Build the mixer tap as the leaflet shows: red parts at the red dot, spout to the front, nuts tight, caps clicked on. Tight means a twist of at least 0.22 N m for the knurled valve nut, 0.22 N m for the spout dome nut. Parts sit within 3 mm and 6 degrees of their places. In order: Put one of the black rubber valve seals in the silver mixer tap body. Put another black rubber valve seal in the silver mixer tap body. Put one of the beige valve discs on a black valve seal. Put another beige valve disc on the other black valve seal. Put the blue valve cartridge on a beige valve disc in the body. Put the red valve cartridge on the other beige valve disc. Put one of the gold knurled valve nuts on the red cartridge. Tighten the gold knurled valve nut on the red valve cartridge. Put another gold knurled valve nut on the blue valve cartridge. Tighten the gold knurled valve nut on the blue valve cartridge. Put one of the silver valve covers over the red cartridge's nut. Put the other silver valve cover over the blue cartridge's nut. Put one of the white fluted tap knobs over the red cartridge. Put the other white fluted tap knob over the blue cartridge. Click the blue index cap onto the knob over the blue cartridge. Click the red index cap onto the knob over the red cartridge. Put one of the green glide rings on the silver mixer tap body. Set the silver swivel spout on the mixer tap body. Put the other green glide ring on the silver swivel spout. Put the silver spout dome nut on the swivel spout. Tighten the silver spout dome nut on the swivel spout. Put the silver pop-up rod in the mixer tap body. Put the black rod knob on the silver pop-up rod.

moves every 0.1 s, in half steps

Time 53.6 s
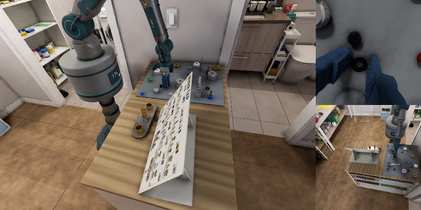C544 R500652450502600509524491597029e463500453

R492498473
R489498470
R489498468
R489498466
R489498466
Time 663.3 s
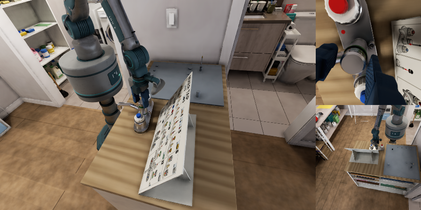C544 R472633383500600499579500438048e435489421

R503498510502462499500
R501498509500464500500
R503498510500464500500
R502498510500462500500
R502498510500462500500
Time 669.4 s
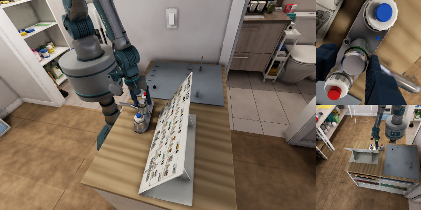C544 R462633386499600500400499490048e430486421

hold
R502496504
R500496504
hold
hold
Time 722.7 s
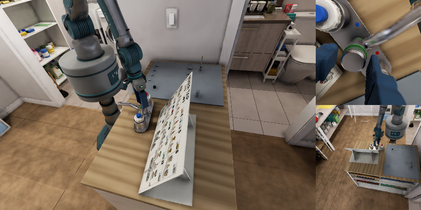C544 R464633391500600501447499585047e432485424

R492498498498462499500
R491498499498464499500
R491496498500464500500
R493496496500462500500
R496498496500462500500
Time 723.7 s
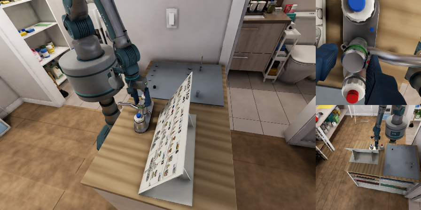C544 R462633388499600501405499531047e431485423

R496500495500462500500
R496500495500462500500
R497500495500462498500
R499500494500462498500
R502500494500466500500
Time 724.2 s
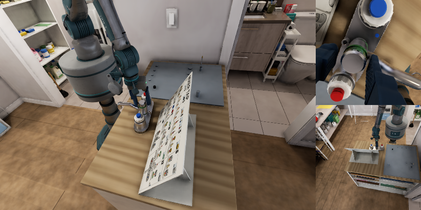C544 R462634386500600501400500497047e430486422

R504498498498478500500
hold
R500498504500500500500
R500498502
hold
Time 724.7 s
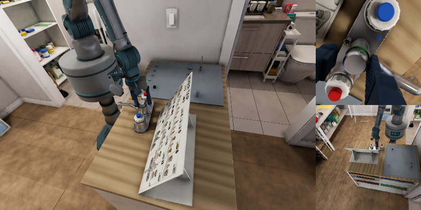C544 R462634386499600501400499491047e431487421

hold
R498496504500500500474
hold
R500498502
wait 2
R498498502
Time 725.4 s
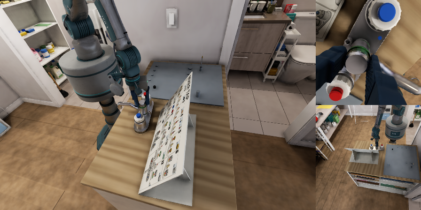C544 R463633386499600501400499490035e431487421

hold
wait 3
R498498504500516500500
R497498508500532500500
R498498508498538500500
R498498508500538500500
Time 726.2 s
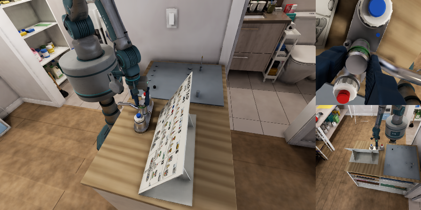C544 R463633387499600500401499512035e431486422

R499498510500538500500
R500498510500538500500
R500498508500538500500
R500498508500538500500
R501498508500538500500
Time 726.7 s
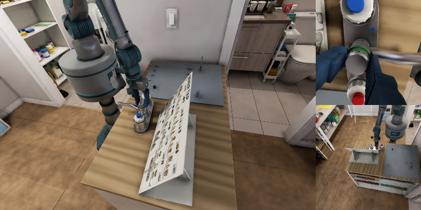C544 R463634389499600500411499545035e431486423

R501498508500538500500
R502498508500538500500
R501498509500538500500
R502498509502538499500
R502498509502538499500
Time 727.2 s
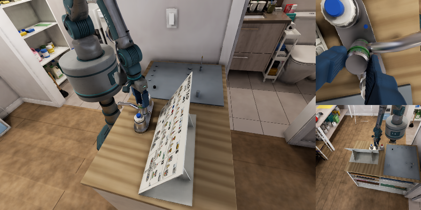C544 R464634390500600500429499570035e432486423

R503498509500538500500
R503498508500538500500
R504498508500538500500
R505498508500538500500
R505498507500538500500
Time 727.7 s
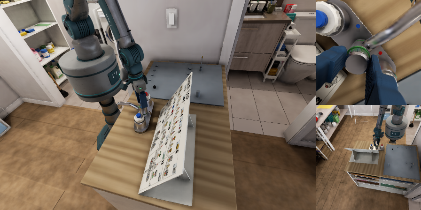C544 R466634390500600500461500592035e433486424

R505498509501538498500
R503498508501538498500
R504498507500536500500
R505498507500536500500
R505498507500538500500
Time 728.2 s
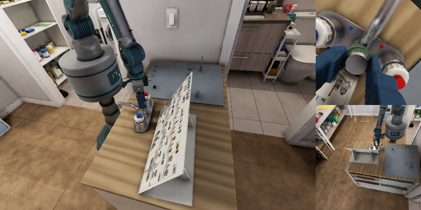C544 R467634391500600500494500600035e433486424

R505498507500538500500
R506498506502538500500
R504498506502538498500
R504498503500538498500
R505498503500538500500
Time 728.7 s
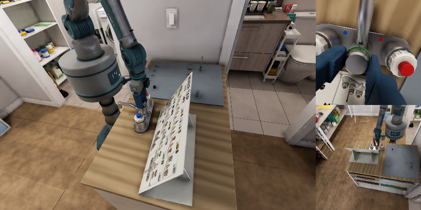C544 R469634391501600500526500597035e434487424

R505498503500538500500
R505498502502538499500
R505498502502538499500
R505498502500538500500
R505498501500538500500
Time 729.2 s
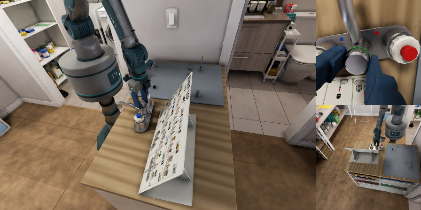C544 R470634390500600500560500580035e435487424

R506498501499538498500
R506498501500538497500
R504498502501538499500
R504498501500538500500
R504498501500538500500
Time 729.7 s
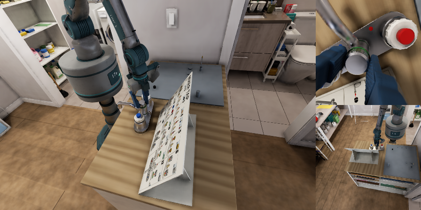C544 R471634389500600500584500555034e435488424

R504498501501538498500
R504498500501538498500
R503496499501538498500
R503498499499538497500
R503498499499536497500
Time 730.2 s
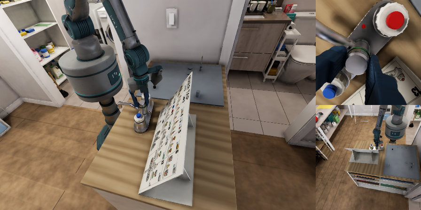C544 R471634387500600500597500523034e435488423

R502498501501528498500
R502498500500520500500
R502498502500514500500
R502498502500512498500
R502498502500512498500
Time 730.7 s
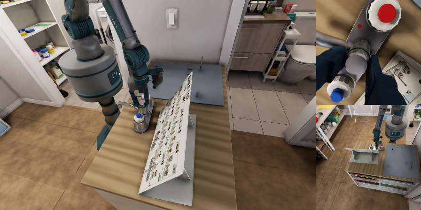C544 R472634387500600500600500507034e435489423

R502498502500514498500
R502498500500524498500
R502498498500532498500
R502498498500538498500
R502498498500538498500
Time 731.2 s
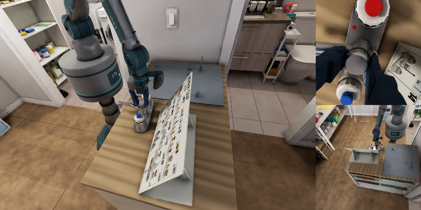C544 R472634386500600500599500485034e435489422

R502498498500538498500
R502498498500536498500
R501498498499528498500
R502498499499520498500
R502498499497514499500
